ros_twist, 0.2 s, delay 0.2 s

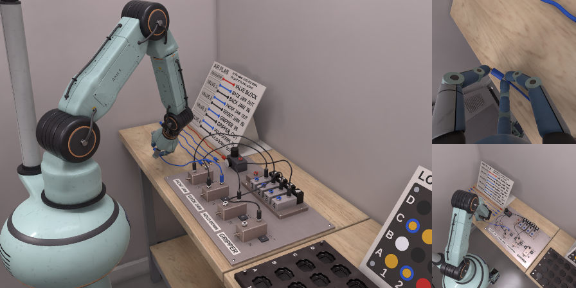R 377 266 30, -1 64 -77, 1 -77 -64, 22, tips 0 -37 147, 10 6 148, -7 6 148. Camera -279 -1015 755, 53 73 -44, 81 -59 -2

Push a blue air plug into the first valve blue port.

twist: {linear: {x: 0.000, y: 0.000, z: 0.000}, angular: {x: 0.00, y: 0.00, z: 0.00}}
gripper: {position: 0.010}
thumb: {thumb_x: 0.000, thumb_y: 0.060, thumb_z: 0.010}
index: {index_x: 0.018, index_y: -0.010, index_z: 0.011}
middle: {middle_x: -0.043, middle_y: -0.014, middle_z: 0.010}
